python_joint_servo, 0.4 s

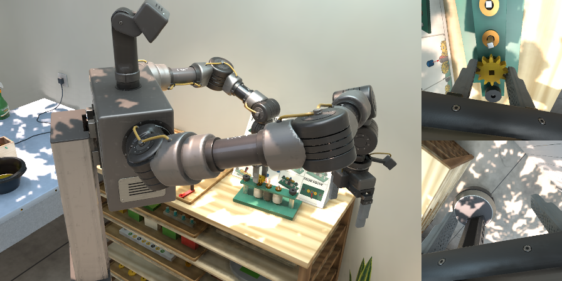R joints 120 42 -115 97 -83 21 142, 533 -353 373, 0 0 -100, 0 -100 0, 110. L joints 85 22 -111 83 -67 -2 90, 554 202 113, 0 0 -100, -88 -48 0, 43. Torso joints 908. Base. Camera -66 -1075 1029, 27 84 -47, 95 -30 2
right.servo_j([2.087, 0.733, -2.011, 1.697, -1.446, 0.364, 2.473])
right.gripper.move(0.110)
left.servo_j([1.481, 0.391, -1.929, 1.450, -1.169, -0.038, 1.567])
left.gripper.move(0.043)
torso.move(0.908)
base.move(0.000, 0.000, 0.000)

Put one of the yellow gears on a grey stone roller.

right.servo_j([2.086, 0.732, -2.011, 1.695, -1.445, 0.364, 2.472])
left.servo_j([1.474, 0.388, -1.931, 1.439, -1.164, -0.040, 1.561])
left.gripper.move(0.033)
